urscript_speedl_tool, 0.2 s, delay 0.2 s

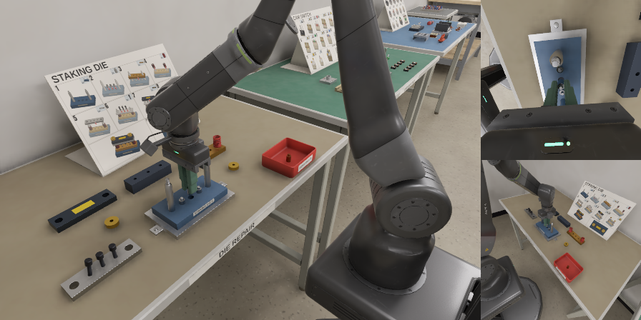R -122 479 623, 1 100 0, -77 1 64, 12. Base. Camera 544, 0 54 84, 100 0 0

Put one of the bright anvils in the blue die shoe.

speedl(in_tool([0.000, 0.001, 0.037, 0.00, 0.00, 0.00]), a=5)
rq_move(254)
set_base([0.000, 0.000, 0.00])
